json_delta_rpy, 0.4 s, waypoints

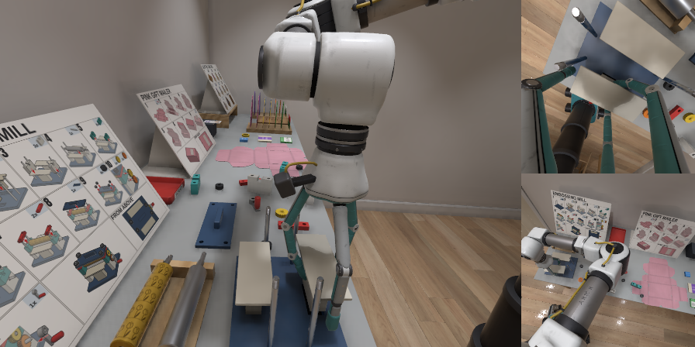R 427 -131 70, 0 0 -100, -33 -95 0, 61, tips 0 -76 199, 15 7 200, -16 8 201. Base. Camera 633 127 364, -35 -86 -38, -93 35 5

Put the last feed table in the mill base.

{"arm": {"position": {"x": 0.5, "y": -3.0, "z": -1.1}, "rotation": {"roll": 2.1, "pitch": -0.2, "yaw": -1.0}, "grip": 0.26, "thumb": {"thumb_x": 0.0, "thumb_y": 0.8, "thumb_z": 0.2}, "index": {"index_x": -19.8, "index_y": -2.1, "index_z": -6.5}, "middle": {"middle_x": 20.5, "middle_y": -2.6, "middle_z": -6.1}}, "base": {"forward": -0.1, "left": 0.2, "turn_left": 0.0}}
